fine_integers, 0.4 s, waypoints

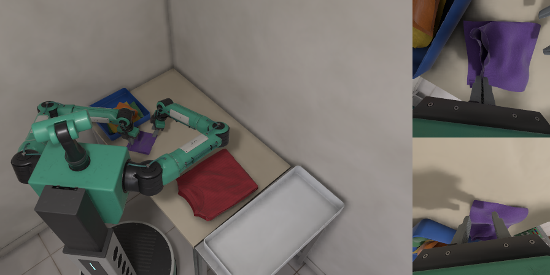R 567 -127 50, -13 38 -92, -96 -28 2, 44. L 487 -15 43, 0 1 -100, -27 -96 -1, 2. Base. Camera -599 -552 1543, 61 7 -79, 11 -99 0
56747,-12721,4984,-22910,17245,4921,4379,48698,-1501,4330,-31029,4266,22,177,0,0,0

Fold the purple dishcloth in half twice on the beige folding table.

59036,-11580,6190,-25816,14320,5106,4379,48682,-1485,4338,-31032,4265,20,253,0,3,3
